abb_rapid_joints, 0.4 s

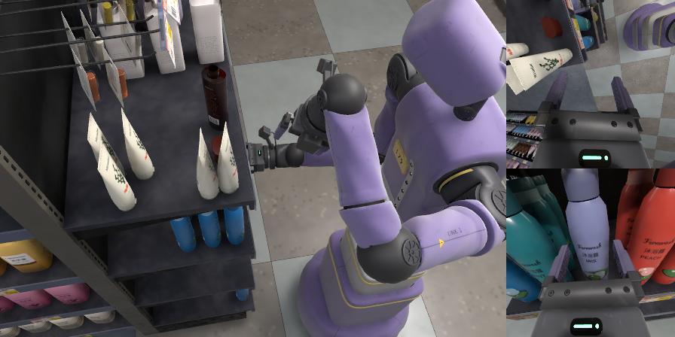R joints 3 -7 22 77 -51 22 -137, 429 -232 872, 100 -9 0, -9 -100 0, 66. L joints 115 21 -66 98 -73 99 -31, 315 -17 1234, 19 -28 -94, -88 39 -29, 68. Torso joints 419. Camera 467 403 1863, -8 -51 -85, -99 17 0
T_ROB_R: MoveAbsJ [2.6,-6.6,22.4,76.8,-50.9,22.5,-137.4], vmax, fine, tool0;
T_ROB_R: g_MoveTo 65.6;
T_ROB_L: MoveAbsJ [114.8,20.8,-66.3,98.1,-73.4,99.1,-30.6], vmax, fine, tool0;
T_ROB_L: g_MoveTo 68.0;
Set_torso [418.6];

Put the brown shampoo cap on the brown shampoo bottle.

T_ROB_R: MoveAbsJ [-17.7,-3.1,12.8,100.7,-50.2,11.1,-129.5], vmax, fine, tool0;
T_ROB_R: g_MoveTo 57.6;
T_ROB_L: MoveAbsJ [114.8,20.8,-66.3,97.9,-73.5,99.1,-30.8], vmax, fine, tool0;
